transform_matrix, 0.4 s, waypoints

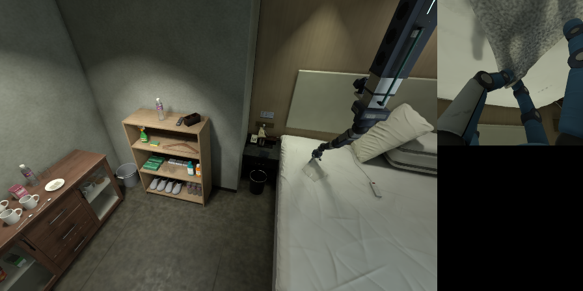R 487 39 63, 40 4 -91, 54 80 27, 0, tips 0 -4 147, 90 0 145, -1 9 151, -89 0 145. Base. Camera -1420 838 1529, 79 13 -60, 16 -99 0
matrix: -0.740 0.539 0.402 0.487 0.602 0.798 0.036 0.039 -0.301 0.269 -0.915 0.063; gripper: 0.000; thumb: 0.000 -0.004 0.147; index: 0.090 0.000 0.145; middle: -0.001 0.009 0.151; ring: -0.089 0.000 0.145
base: 0.000 0.000 0.000

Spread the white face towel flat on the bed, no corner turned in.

matrix: -0.747 0.538 0.392 0.486 0.597 0.801 0.040 0.039 -0.292 0.263 -0.919 0.063; gripper: 0.001; thumb: 0.000 0.025 0.125; middle: 0.000 -0.038 0.111
base: -0.001 0.000 0.000
